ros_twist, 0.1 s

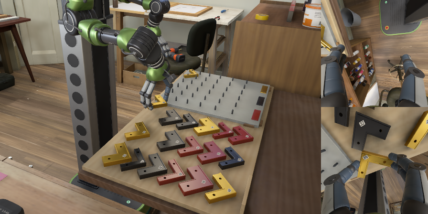R 348 -242 959, 0 0 -100, -36 -93 0, 67, tips 0 -42 145, 12 39 147, -12 44 146. L 136 202 971, 26 -10 -96, -94 22 -27, 126, tips 0 75 145, 12 -74 147, -12 -74 147. Base. Camera 713 -1052 1420, -35 81 -48, 91 41 3

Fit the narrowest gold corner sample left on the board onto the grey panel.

right_twist: {linear: {x: 0.022, y: 0.237, z: 0.009}, angular: {x: -0.01, y: 0.00, z: -0.04}}
right_gripper: {position: 0.052}
right_thumb: {thumb_x: 0.000, thumb_y: 0.000, thumb_z: 0.000}
right_index: {index_x: 0.000, index_y: 0.000, index_z: 0.000}
right_middle: {middle_x: 0.000, middle_y: 0.000, middle_z: 0.000}
left_twist: {linear: {x: 0.000, y: 0.000, z: 0.000}, angular: {x: 0.00, y: 0.00, z: 0.00}}
left_gripper: {position: 0.126}
left_thumb: {thumb_x: 0.000, thumb_y: 0.000, thumb_z: 0.000}
left_index: {index_x: 0.000, index_y: 0.000, index_z: 0.000}
left_middle: {middle_x: 0.000, middle_y: 0.000, middle_z: 0.000}
cmd_vel: {linear: {x: 0.000, y: 0.000}, angular: {z: 0.00}}
